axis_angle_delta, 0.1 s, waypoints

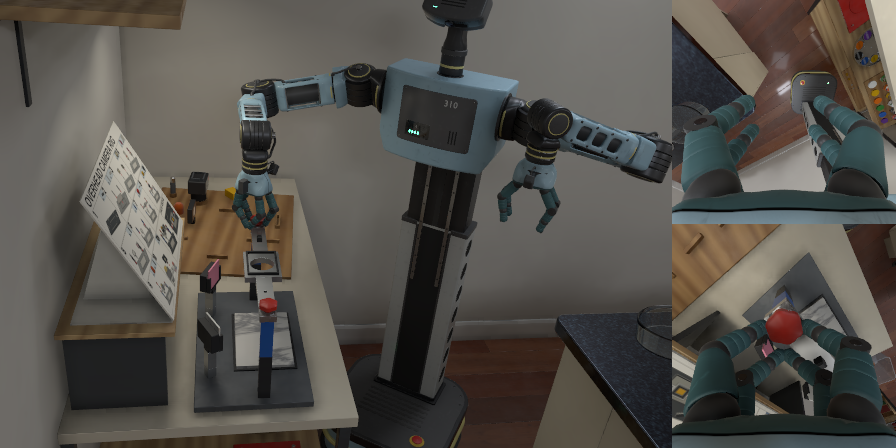R 482 -303 252, 0 0 -100, 4 100 0, 30, tips 19 -23 130, 19 24 131, -19 5 130, -19 -5 130. L 361 300 400, 0 0 -100, 0 -100 0, 60, tips 19 38 131, 19 -38 131, -19 -37 131, -19 38 131. Base. Camera 1647 449 978, -81 -37 -46, -45 89 9

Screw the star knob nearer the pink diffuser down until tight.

right position: -0.1 -0.5 0.1; rotation: 0.00 0.00 -1.00 18.5; gripper: 1.6; thumb: 0.0 1.8 -0.7; index: 0.0 -2.9 -1.2; middle: 0.0 -2.4 -1.7; ring: 0.0 2.4 -1.5
left position: 0.0 0.0 0.0; gripper: 6.0; thumb: 0.0 0.0 0.0; index: 0.0 0.1 0.0; middle: 0.0 0.0 0.0; ring: 0.0 0.0 0.0
base: 0.0 0.0 0.0
